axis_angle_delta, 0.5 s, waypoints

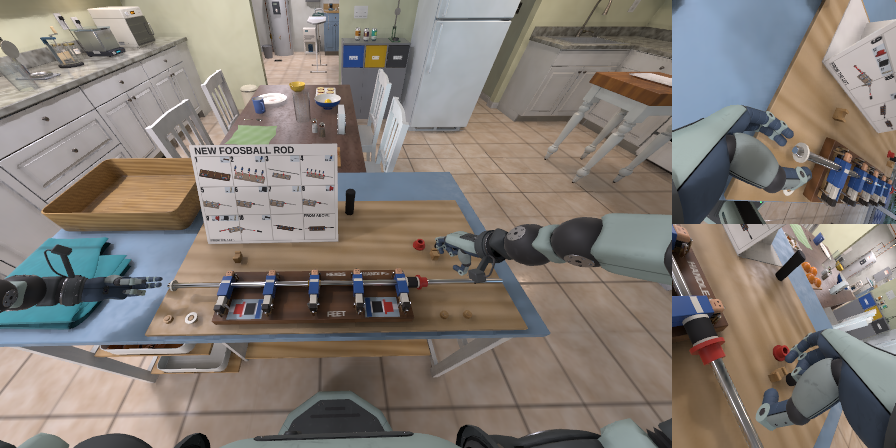R 441 -289 934, -1 -1 -100, 94 35 -1, 24, tips 14 14 91, 14 65 92, 5 36 62, -8 34 55. L 415 457 905, 5 -100 0, -44 -3 90, 38, tips 13 -14 105, 20 -64 105, 6 -65 106, -9 -34 53. Base. Camera 133 0 1413, 68 -2 -73, -2 -100 0

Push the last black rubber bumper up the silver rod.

right position: 0.0 0.0 0.0; rotation: 1.00 -0.04 -0.04 0.1; gripper: 2.4; thumb: 0.0 0.0 0.0; middle: 0.0 0.0 0.0; ring: 0.0 0.0 0.0
left position: 0.0 -0.8 1.8; rotation: -0.11 -0.40 -0.91 0.1; gripper: 3.8; thumb: 0.0 0.0 0.0; index: 0.0 -0.1 0.0; middle: 0.0 0.0 0.0; ring: 0.0 0.0 0.2
base: 0.0 0.0 0.0
